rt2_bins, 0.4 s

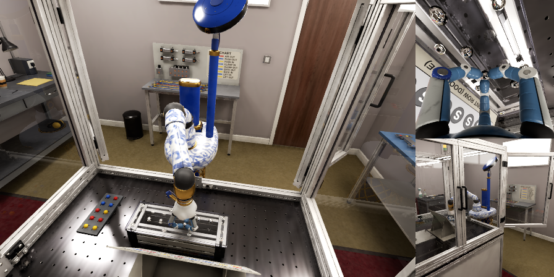R 645 110 940, 0 0 -100, -41 91 0, 13, tips 0 -15 132, 14 8 132, -10 6 132. Base. Camera 1169 209 1682, -85 -5 -52, -9 100 5

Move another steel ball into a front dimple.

0 110 129 138 128 128 128 255 128 128 128 128 128 128 128 128 128 128 128 128
